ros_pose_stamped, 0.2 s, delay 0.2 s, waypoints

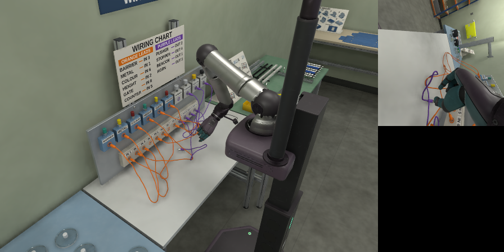R 419 -93 109, 51 16 -84, -27 96 1, 10, tips 15 29 124, 15 65 126, 6 43 74, -10 40 66, -21 39 59. Base. Camera -252 930 1055, 49 -66 -58, -81 -59 0
pose: {position: {x: 0.4191, y: -0.0929, z: 0.1085}, orientation: {x: -0.131, y: 0.951, z: 0.045, w: 0.275}}
gripper: {position: 0.0101}
thumb: {thumb_x: 0.0150, thumb_y: 0.0289, thumb_z: 0.1244}
index: {index_x: 0.0154, index_y: 0.0647, index_z: 0.1255}
middle: {middle_x: 0.0060, middle_y: 0.0432, middle_z: 0.0738}
ring: {ring_x: -0.0099, ring_y: 0.0401, ring_z: 0.0658}
little: {little_x: -0.0212, little_y: 0.0387, little_z: 0.0592}
base: {forward: 0.0000, left: 0.0000, turn_left: 0.000}

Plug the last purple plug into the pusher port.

pose: {position: {x: 0.4202, y: -0.0890, z: 0.0610}, orientation: {x: -0.217, y: 0.929, z: 0.110, w: 0.280}}
gripper: {position: 0.0100}
thumb: {thumb_x: 0.0151, thumb_y: 0.0276, thumb_z: 0.1240}
index: {index_x: 0.0152, index_y: 0.0645, index_z: 0.1255}
middle: {middle_x: 0.0059, middle_y: 0.0433, middle_z: 0.0737}
little: {little_x: -0.0210, little_y: 0.0388, little_z: 0.0593}
base: {forward: 0.0000, left: -0.0004, turn_left: 0.000}
